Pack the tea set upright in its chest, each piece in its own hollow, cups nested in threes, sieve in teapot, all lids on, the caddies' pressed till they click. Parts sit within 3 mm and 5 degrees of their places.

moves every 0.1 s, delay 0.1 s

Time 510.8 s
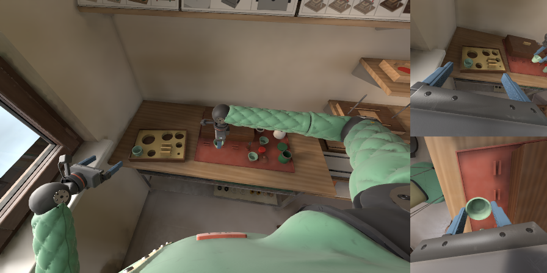C553 R517682380499600499500501600055e634610340 L403646334519549585598501478110e418676179 E487552

R450498499
R450498499
R451498498
R452498499e455509517
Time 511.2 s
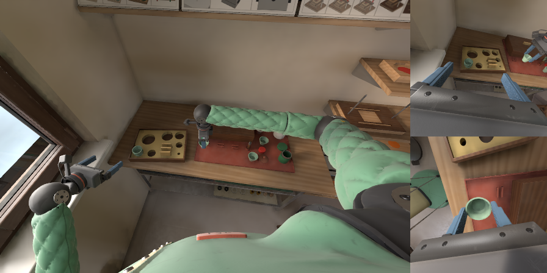C553 R496682381499600499500501600055e617617348 L403646334519549585598501478110e418676179 E487552

R452499498
R453499498
R452498499
R453497500
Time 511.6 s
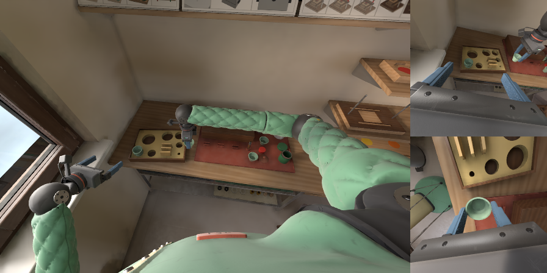C553 R474682381500600499500501600055e594622355 L403646334519549585598501478110e418676178 E487552

R453497500
R454498499
R454498499
R453497499e452501507
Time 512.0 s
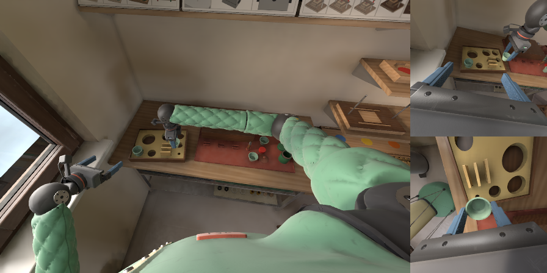C553 R455682381500600499500501600055e576625358 L403646334519549585598501478110e418676178 E487552

R454497499
R453498499
R454501499
R455504500
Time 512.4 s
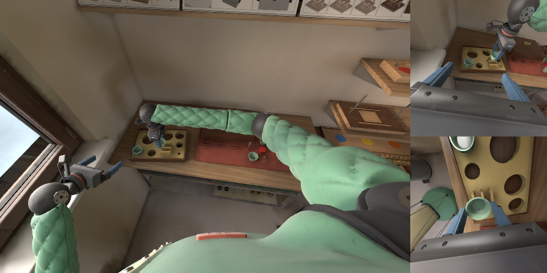C553 R438681381500600499500501600055e562624360 L403645334519549585598501478110e419676178 E487552

R465514500
R477524500
R490527499
R497523499
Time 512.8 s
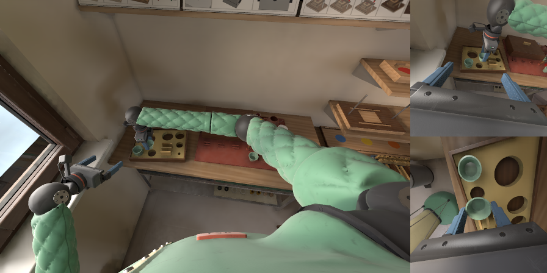C553 R423687381500600499500501600055e546626358 L403646334519549585598501478110e419676178 E487552

R501516499e494503496
R502509499
hold
hold
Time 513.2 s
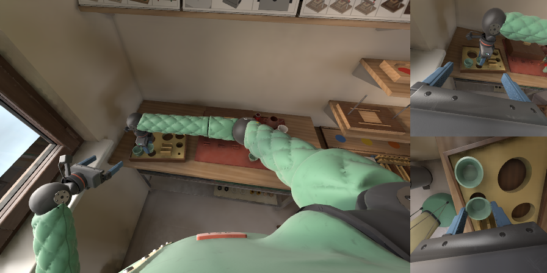C553 R421695381499600500500500600055e544628356 L403646334519549585598501478110e419676178 E487552

R501498500
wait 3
R502498499
R503498499
hold
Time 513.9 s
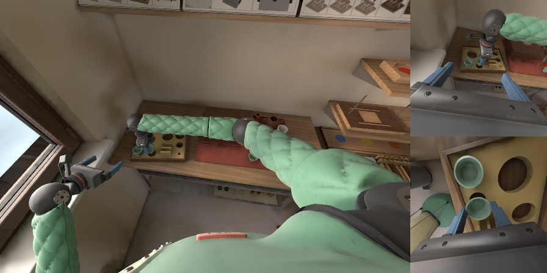C553 R422696381499600500500500600055e545629356 L403646334519549585598501478110e419676178 E487552

hold
hold
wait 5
R502501499
R501503498
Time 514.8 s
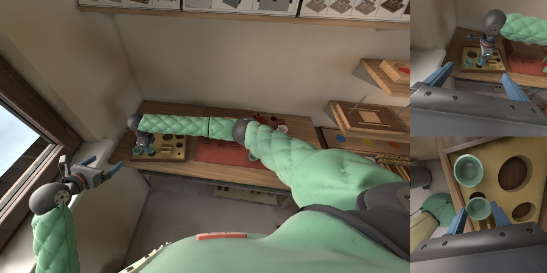C553 R422696381499600500500500600055e545629356 L403646334519549585598501478110e419676178 E487552

R501506497
R500507497
R501509498
R501508499
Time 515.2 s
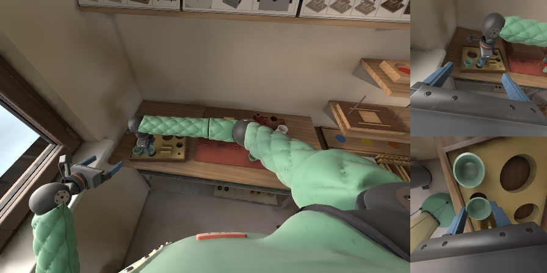C553 R422699381499600500500500600055e544630355 L403646334519549585598501478110e419676178 E487552

R501508499
R501507499
R501506499
R501504499
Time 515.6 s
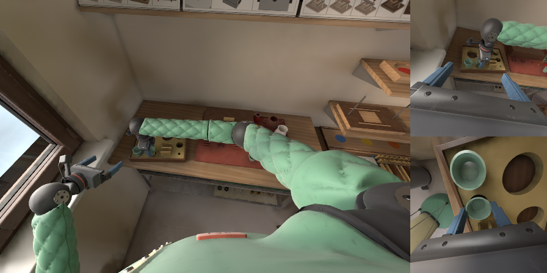C553 R422703380499600500500500600055e544631354 L403646334519549585598501478110e419676178 E487552

hold
hold
R501498500
hold
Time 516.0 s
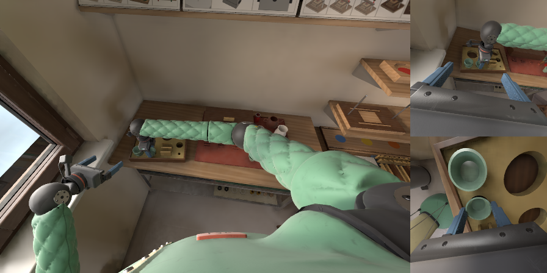C553 R422704381499600500500500600055e544632354 L403646334519549585598501478110e419676178 E487552

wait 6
R501499499
R502500499
R502500499
hold
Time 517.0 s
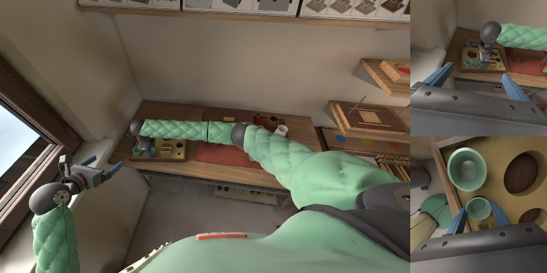C553 R422705381499600500500500600055e544632354 L403646334519549585598501478110e419676178 E487552

R501500499
hold
hold
hold
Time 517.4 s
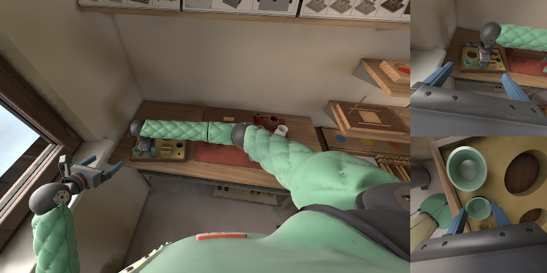C553 R422705380499600500500500600055e544632353 L403646334519549585598501478110e419676178 E487552

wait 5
R501499499500500500514
R501499499500500500508
hold
R501499499500500500496
hold
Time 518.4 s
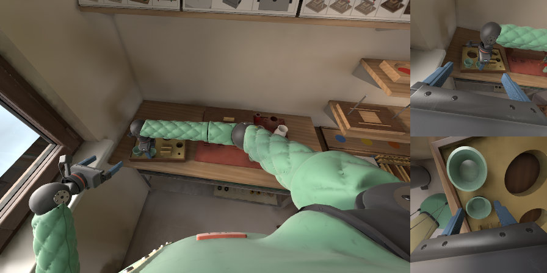C553 R422705380500600499500501600062e544632353 L403646334519549585598501478110e419676178 E487552

hold
R501498499500500500497
hold
hold
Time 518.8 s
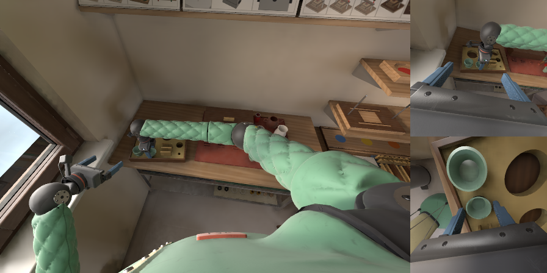C553 R422705380500600499500501600062e544632353 L403646334519549585598501478110e419676178 E487552

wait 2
R501495500
R501490500
R501482500
R502474499
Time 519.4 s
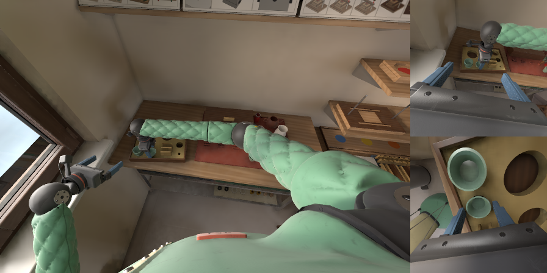C553 R422704381500600499500501600062e544632354 L403646334519549585598501478110e419676178 E487552

R504465499
R507459499e507486512
R519458499
R533464499
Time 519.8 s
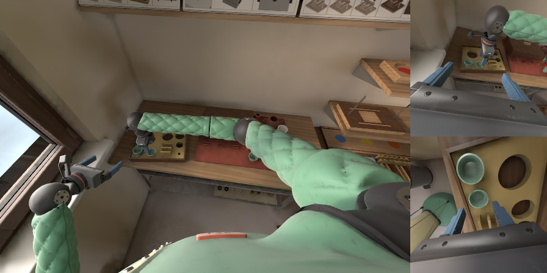C553 R423691380500600499500501600062e547628357 L403646334519549585598501478110e419676178 E487552

R547479498
R553492497500501500504
R555500496
R557501496500500500500e552497496
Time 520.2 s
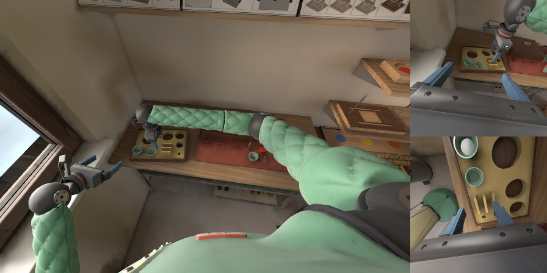C553 R439681380499600500501500600062e563625359 L403645334519549585598501478110e419676178 E487552

R556500496
R555498495
R556498495
R557497496
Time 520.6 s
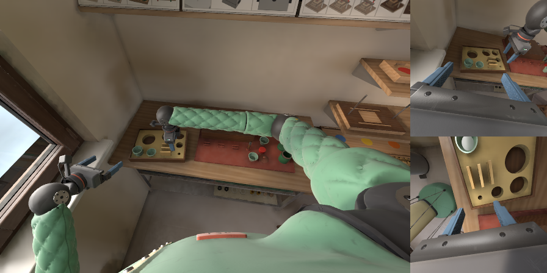C553 R461682378499600500501500600066e585624357 L403646334519549585598501478110e418676178 E487552

R556498497
R554499498
R553499497
R553499497e546485486
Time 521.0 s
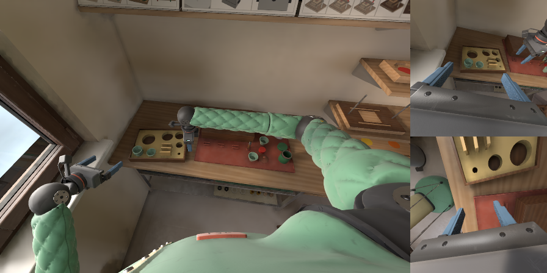C553 R484681377499600500501500600066e607621351 L403646334519549585598501478110e418676178 E487552

R553498497
R554498498
R555498497
R557499496
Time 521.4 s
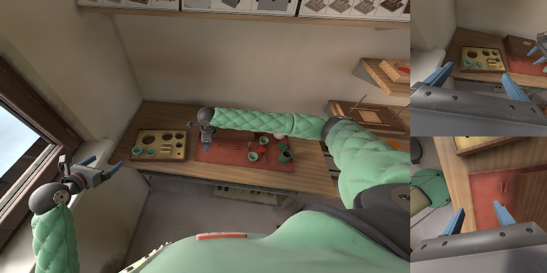C553 R508681376499600500500500600066e631612341 L403646334519549585598501478110e418676178 E487552

R555499495
R555500496
R554500496
R552500496
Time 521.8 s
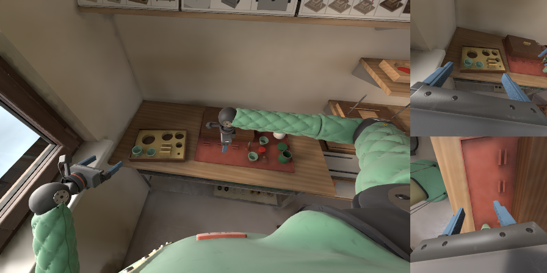C553 R529681375499600500501500600066e645606333 L403646334519549585598501478110e417676179 E487552

R553498496e536472475
R553498495
R553499496
R552503496
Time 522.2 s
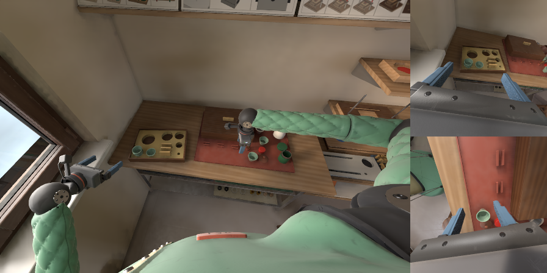C553 R550681374499600500500500600066e660595322 L402646335519549585598501478110e417676179 E487552

R542512497
R532522497
R517528498
R507526499
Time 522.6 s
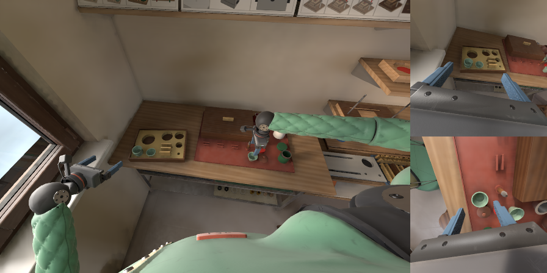C553 R569688373499600500501500600066e669589312 L402646335519549585598501478110e417676179 E487552

R500519499
R499510499
R500504499
hold
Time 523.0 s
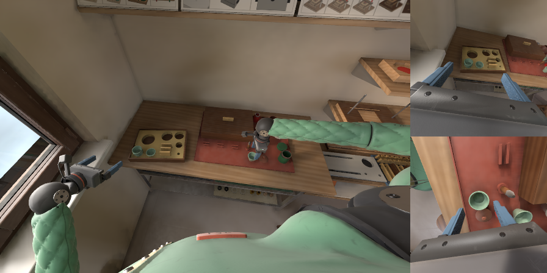C553 R570695372499600500500500600066e668591312 L402646335519549585598501478110e417676179 E487552

hold
hold
hold
hold
R498498499
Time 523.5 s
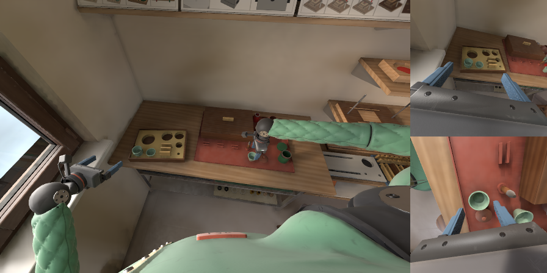C553 R570696373499600500501500600066e668591312 L402646335519549585598501478110e417676179 E487552

R497498499
hold
hold
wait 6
R499501499
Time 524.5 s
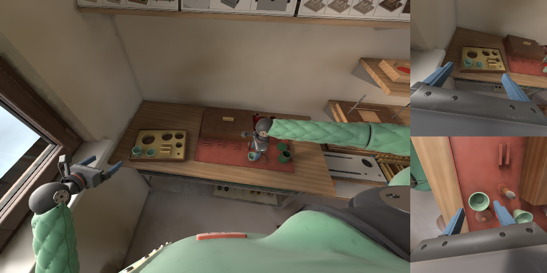C553 R569696373499600500501500600066e668591312 L402646335519549585598501478110e417676179 E487552

R499505499
R500510499
R500514499
R500517500
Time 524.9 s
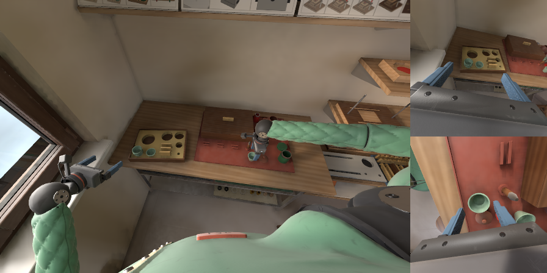C553 R570699373499600500501500600066e667593313 L402646335519549585598501478110e417676179 E487552

R500517500
R499512499
R499507498
R499502499
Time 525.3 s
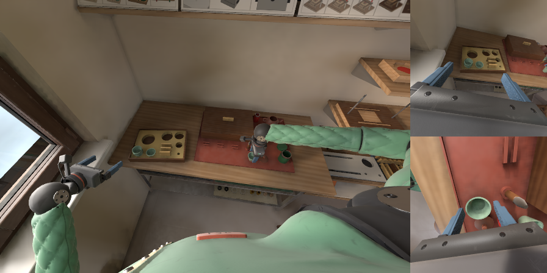C553 R570706373499600500501500600066e665596313 L402646335519549585598501478110e417676179 E487552

R499500499
hold
hold
R499498499500500499496
Re498499504
